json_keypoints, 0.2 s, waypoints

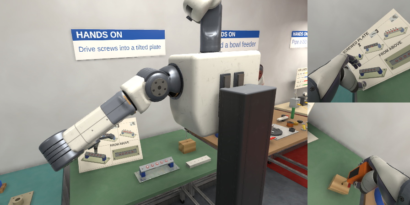R 526 -232 245, 6 -1 -100, 99 -10 6, 36, tips 12 23 124, 22 73 126, 4 75 126, -13 63 121, -28 68 109. L 560 396 194, 42 -3 -91, -90 7 -42, 50, tips 15 -14 124, 23 -79 126, 6 -79 125, -10 -40 66, -21 -39 59. Base. Camera -455 463 701, 88 -40 -26, -43 -90 -5
{"right": {"points": [519.5, -230.3, 364.5, 498.7, -229.0, 243.1, 554.0, -234.6, 246.4], "thumb": [12.5, 23.1, 123.8], "index": [21.7, 72.5, 125.7], "middle": [4.3, 75.0, 126.1], "ring": [-12.6, 62.9, 120.6], "little": [-27.8, 68.0, 109.2]}, "left": {"points": [509.2, 399.3, 302.9, 528.2, 398.6, 179.3, 591.4, 393.5, 208.9], "thumb": [14.8, -14.1, 124.2], "index": [23.2, -79.1, 125.6], "middle": [6.0, -79.1, 125.0], "ring": [-9.7, -40.4, 66.0], "little": [-21.3, -39.0, 59.4]}, "base": [0.0, 0.0, 0.000]}

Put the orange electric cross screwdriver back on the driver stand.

{"right": {"points": [524.0, -237.7, 362.6, 510.2, -236.4, 241.7, 550.2, -241.1, 243.8], "thumb": [18.1, 65.5, 105.2], "index": [20.3, 47.5, 117.4], "middle": [4.6, 56.8, 120.0], "ring": [-12.5, 62.3, 120.4], "little": [-27.7, 67.8, 109.2]}, "left": {"points": [508.7, 399.9, 303.3, 527.6, 399.2, 179.7, 591.1, 394.1, 209.4], "thumb": [14.7, -14.1, 124.2], "index": [23.2, -78.9, 125.6], "ring": [-9.8, -40.4, 65.5], "little": [-21.1, -39.1, 59.4]}, "base": [0.0, -0.1, 0.000]}
